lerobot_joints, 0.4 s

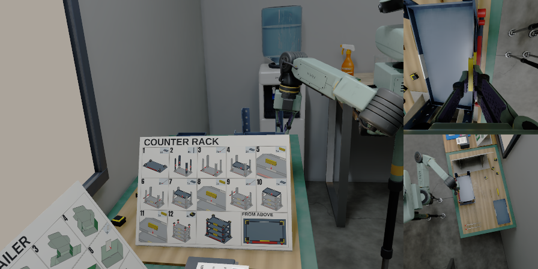R joints -83 108 57 133 61 96 32, 538 49 184, 15 1 -99, -99 0 -15, 8. Torso joints 616. Base. Camera 552 1264 627, 20 -92 -33, -98 -19 -7
{"j1.pos": -83.4, "j2.pos": 107.8, "j3.pos": 56.5, "j4.pos": 133.0, "j5.pos": 61.1, "j6.pos": 95.9, "j7.pos": 32.5, "grip.pos": 7, "t1.pos": 616.2, "forward.pos": 0.0, "left.pos": 0.0, "turn_left.pos": 0.0}

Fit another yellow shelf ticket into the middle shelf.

{"j1.pos": -84.3, "j2.pos": 108.4, "j3.pos": 56.7, "j4.pos": 133.4, "j5.pos": 60.2, "j6.pos": 95.2, "j7.pos": 32.9, "grip.pos": 0, "t1.pos": 616.1, "forward.pos": -0.1, "left.pos": 0.0, "turn_left.pos": 0.0}
